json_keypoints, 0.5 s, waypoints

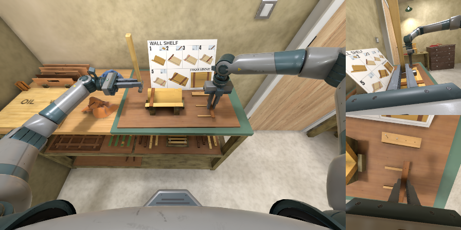R 613 -220 54, 0 0 -100, 1 -100 0, 19. L 657 171 188, 5 -100 0, -100 -5 0, 15. Base. Head 0 52. Camera 132 0 598, 61 0 -79, 0 -100 0
{"right": {"points": [613.7, -219.3, 173.9, 613.3, -200.2, 53.9, 613.6, -239.0, 54.0]}, "left": {"points": [651.4, 290.7, 188.7, 639.7, 170.0, 188.5, 674.5, 171.7, 188.3]}, "base": [0.0, 0.0, 0.000], "head": [-0.001, 0.908]}

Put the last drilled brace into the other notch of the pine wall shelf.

{"right": {"points": [628.0, -155.9, 265.2, 627.6, -146.4, 145.2, 628.1, -166.7, 145.3]}, "left": {"points": [651.1, 290.9, 190.4, 646.7, 170.6, 189.6, 666.7, 171.5, 189.5]}, "base": [0.0, -0.1, 0.001]}
